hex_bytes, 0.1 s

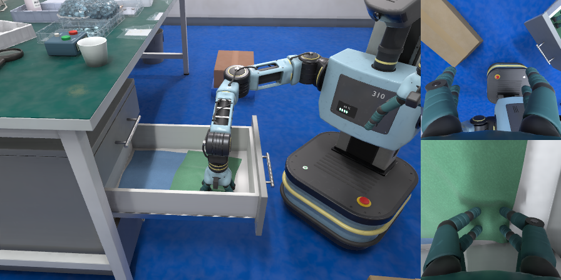R 21 732 658, 0 100 0, 99 0 -17, 29, tips 19 -24 131, 19 22 131, -19 23 131, -19 -24 131. L 403 360 494, 0 100 0, -67 0 74, 112, tips 19 66 131, 19 -66 131, -19 -66 131, -19 66 131. Camera 1059, 0 60 80, 100 0 0

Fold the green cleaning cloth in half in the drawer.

82C82A7F38017FF7A0B8F800800800800800800800800800800800800800800800800800800000800800800800800800800800800800800800
